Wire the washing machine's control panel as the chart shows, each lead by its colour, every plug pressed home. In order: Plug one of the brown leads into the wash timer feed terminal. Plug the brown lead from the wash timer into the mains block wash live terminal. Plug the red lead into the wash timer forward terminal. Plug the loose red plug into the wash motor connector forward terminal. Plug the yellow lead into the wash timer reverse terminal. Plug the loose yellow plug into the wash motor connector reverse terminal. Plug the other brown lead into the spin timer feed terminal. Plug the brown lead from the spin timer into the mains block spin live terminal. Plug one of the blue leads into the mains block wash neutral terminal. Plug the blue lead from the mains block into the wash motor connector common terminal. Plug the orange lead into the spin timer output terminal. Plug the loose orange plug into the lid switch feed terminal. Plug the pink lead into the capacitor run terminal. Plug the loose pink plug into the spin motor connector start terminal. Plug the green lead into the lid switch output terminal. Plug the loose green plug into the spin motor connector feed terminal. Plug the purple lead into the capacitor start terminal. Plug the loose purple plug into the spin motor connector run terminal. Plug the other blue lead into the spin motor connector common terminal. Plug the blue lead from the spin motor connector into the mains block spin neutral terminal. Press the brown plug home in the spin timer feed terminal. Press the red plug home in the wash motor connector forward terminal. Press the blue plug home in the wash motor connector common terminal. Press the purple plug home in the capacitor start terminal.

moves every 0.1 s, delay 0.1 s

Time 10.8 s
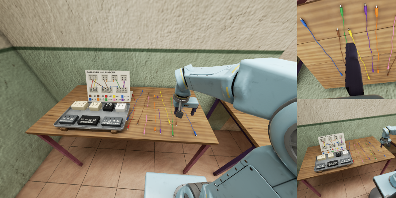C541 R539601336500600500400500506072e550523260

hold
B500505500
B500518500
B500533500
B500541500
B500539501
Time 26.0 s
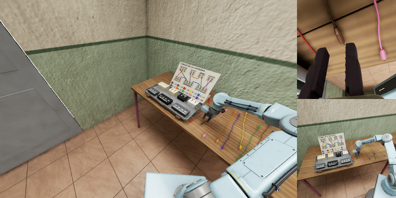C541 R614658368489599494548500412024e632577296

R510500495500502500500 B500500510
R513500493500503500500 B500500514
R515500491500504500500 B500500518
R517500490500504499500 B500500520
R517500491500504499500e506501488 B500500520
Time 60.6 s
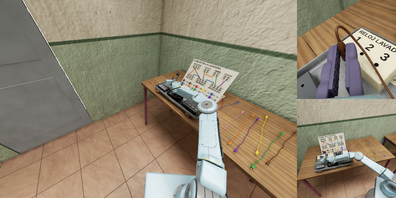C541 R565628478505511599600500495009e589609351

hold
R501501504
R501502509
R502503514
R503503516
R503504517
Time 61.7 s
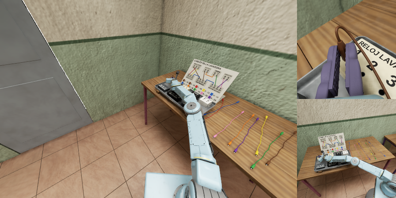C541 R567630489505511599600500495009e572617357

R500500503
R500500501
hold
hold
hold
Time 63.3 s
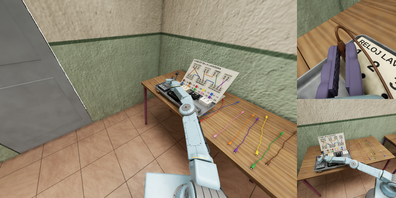C541 R566633490505511599600500495009e567622358

R500507500
R500508500
hold
hold
hold
R500508500
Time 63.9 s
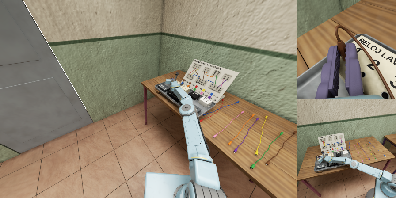C541 R567634490505510599600500494009e567623358

R500509500
R500510500
R500509500
hold
hold
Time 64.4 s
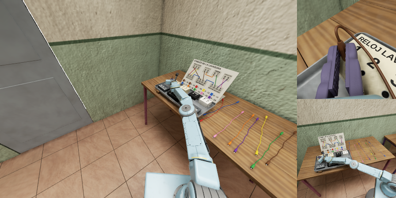C541 R567635490505509599600501494009e566624359

R500510500
R500512500
hold
hold
R500510501
R500507501
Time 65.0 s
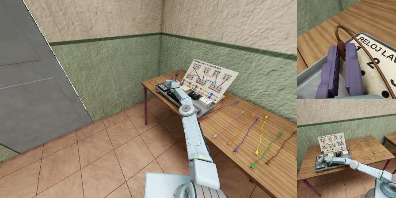C540 R567635490505509599600501494009e566624359

R501505501
R501502500
R501499501
R501497501
hold
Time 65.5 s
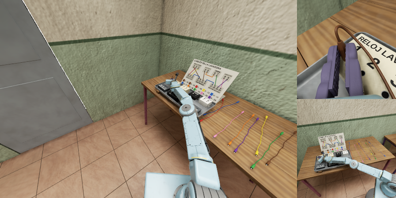C541 R566635490505511599600501495009e566623358

R501496501
hold
hold
R501497501501501499514
R501498501501501499509
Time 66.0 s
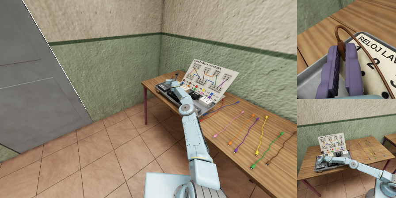C541 R566635490505512599600500495009e566622358

R501498500501500500500
R501502499
R502501496
R500500493
R500494487
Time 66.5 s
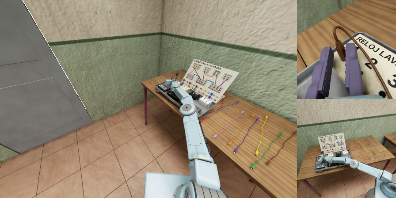C541 R567635489506511599600500494018e569621358

R499489482500500500504
R501483476
R502481475
R502487483
hold
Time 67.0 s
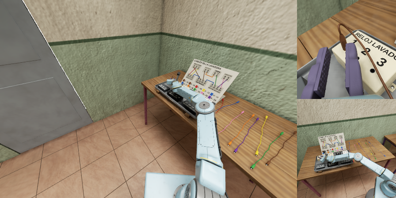C541 R567628479506511599600500494022e588610351

R499501500
hold
R501500500
hold
hold
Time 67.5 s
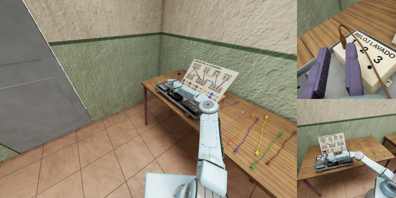C541 R568627477506511599600500494022e590609350

hold
R500494496496499500505
R499487491492499500500
R500480486490498501500
R500481485488498501497
R502481485488498500500e483448487
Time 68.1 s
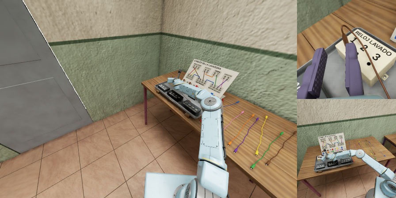C541 R567622474504521598600500496027e590597347

R500488487490498500500
R502496490492498500500
R505501492493498499500
R503501492493498499500e489484495
R502501492493498500500e492486495
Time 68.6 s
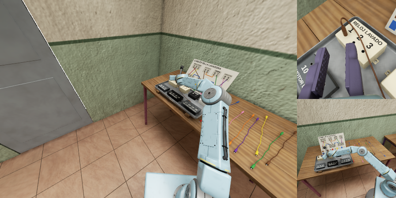C541 R569617468500537593600499500024e582578342

R505500491493498499500
R505500488491498499500e514499494
R506502487489497499500e521505494
R505502486488496499500
R507501482486495498500
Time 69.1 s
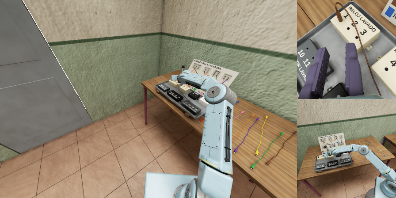C541 R571617462497551586600497505024e586575339

R509500479484494498500
R510499478482494498500e517509497
R510500478482494498500e511508499
R510500478482494498500
R509499477482494498500
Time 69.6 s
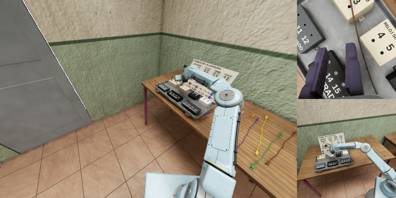C541 R576617451491574567599497516024e595579337

R509499477482494498500
R510501477483495498500e497507505
R511508479483495496500e498512507
R513514481483494494500e497515510
R515518481483494493500e496516511
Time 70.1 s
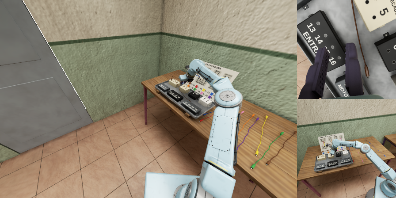C541 R581618439489591539596500528024e595582338

R517519481484495493500e495517510
R517519482484495493500e494518511
R516520482483495492500e493518512
R516520482483494492500e492516511
R517520481484494492500e491515510
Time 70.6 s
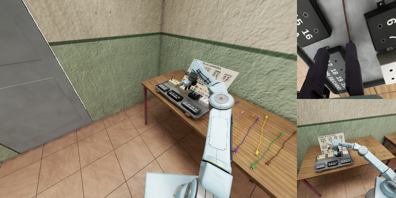C541 R589628428498600509591498540024e593591344

R517519482484495492500e490514509
R515517483485496493500e490512509
R512514487488496494500e493509506
R509509491492497496500
R504503496496499498500
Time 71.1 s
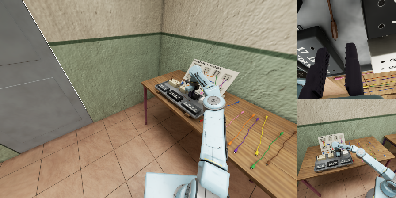C541 R598637419510598483586500550024e590597347

hold
hold
R496504503501503500490
R491508507503506501500
R487512510504508502500
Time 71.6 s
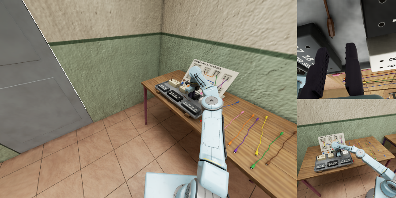C541 R598638419511597480587500550024e588599348

R486513510504508502500e497512504
R490514507503506501500
R497515502
R501514500
R500513500
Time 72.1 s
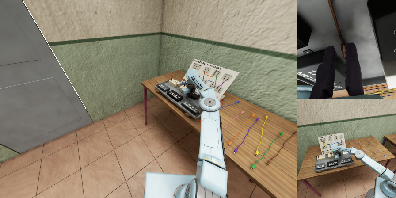C541 R593645422507598484592500540014e588603350

R500511500
R501507499
R500504500
hold
hold
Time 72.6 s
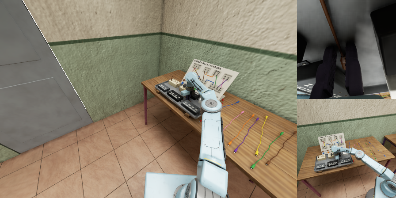C541 R593650422507598484592500540014e590605349

R499501500500500500486
R498501500
hold
hold
hold
